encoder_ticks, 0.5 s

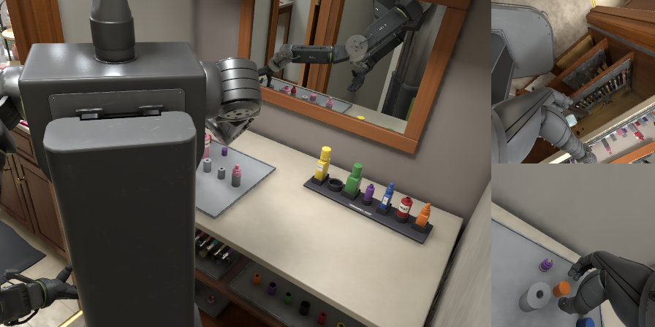R joints 44 13 -34 48 38 -47 -10, 665 -162 871, 0 0 -100, 93 36 0, 38, tips 13 14 104, 20 64 105, 6 65 105, -8 34 55, -18 33 50. L joints -54 7 2 97 107 -49 55, 147 115 815, 64 -73 22, -5 25 97, 81, tips 13 10 103, 18 -89 104, 3 -90 105, -11 -90 102, -24 -88 86. Torso joints 847. Base. Camera -620 -2 1621, 78 -28 -56, -28 -96 8
2548,2199,1664,2589,2475,1514,1937,38,13,14,104,20,64,105,6,65,105,-8,34,55,-18,33,50,1434,2129,2073,3149,3261,1486,2677,81,13,10,103,18,-89,104,3,-90,105,-11,-90,102,-24,-88,86,847,0,0,2048

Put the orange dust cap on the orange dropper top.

2562,2172,1664,2508,2490,1563,1899,37,13,14,104,20,63,105,6,64,105,-8,34,56,-17,33,49,1434,2129,2073,3149,3261,1486,2677,81,13,10,103,18,-89,104,3,-90,105,-11,-90,102,-24,-88,86,847,0,0,2048
